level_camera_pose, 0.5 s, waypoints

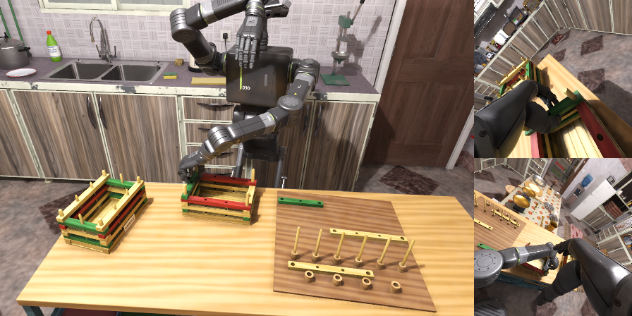R 62 304 1101, 0 100 0, -26 0 -97, 96, tips 15 -12 123, 21 106 124, 4 106 125, -13 107 122, -28 104 102. L -154 707 955, -4 100 -1, 98 4 -19, 18, tips 15 -30 124, 24 -63 125, 6 -62 125, -10 -43 56, -22 -42 51. Base. Camera 806, 1 54 84, 100 -2 0
R515576525500600500474500403096t500500500i500500500m500500500r500500500l500500500 L462677489496600499598504481018t500500500i500500500m500500500r500500500l500500500 B500500500

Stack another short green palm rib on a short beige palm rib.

L462677489496600499598504481027t500506500i500494500m500494500r500501500
